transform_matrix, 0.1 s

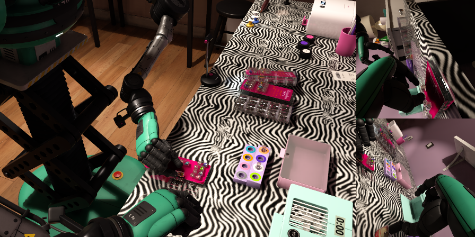R 558 -319 115, 48 32 -82, 24 85 47, 40, tips 15 9 125, 15 84 126, 6 43 74, -10 40 66, -22 40 60. L 464 -139 32, 84 -2 -54, -3 100 -7, 7, tips 15 -31 124, 15 -63 126, 6 -44 74, -10 -40 66, -22 -39 59. Camera 658 -595 614, -28 70 -66, 93 37 0
right matrix: -0.844 0.240 0.480 0.558 0.421 0.850 0.315 -0.319 -0.333 0.468 -0.819 0.115; gripper: 0.040; thumb: 0.015 0.009 0.125; index: 0.015 0.084 0.126; middle: 0.006 0.043 0.074; ring: -0.010 0.040 0.066; little: -0.022 0.040 0.060
left matrix: -0.542 -0.029 0.840 0.464 -0.077 0.997 -0.015 -0.139 -0.837 -0.073 -0.542 0.032; gripper: 0.007; thumb: 0.015 -0.031 0.124; index: 0.015 -0.063 0.126; middle: 0.006 -0.044 0.074; ring: -0.010 -0.040 0.066; little: -0.022 -0.039 0.059

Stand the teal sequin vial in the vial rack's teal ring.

right matrix: -0.844 0.240 0.480 0.558 0.421 0.850 0.315 -0.319 -0.333 0.469 -0.818 0.115; gripper: 0.039; thumb: 0.015 0.008 0.124; little: -0.021 0.039 0.059
left matrix: -0.542 -0.029 0.840 0.464 -0.077 0.997 -0.016 -0.139 -0.837 -0.073 -0.542 0.026; index: 0.015 -0.062 0.126; ring: -0.010 -0.040 0.065; little: -0.021 -0.039 0.059
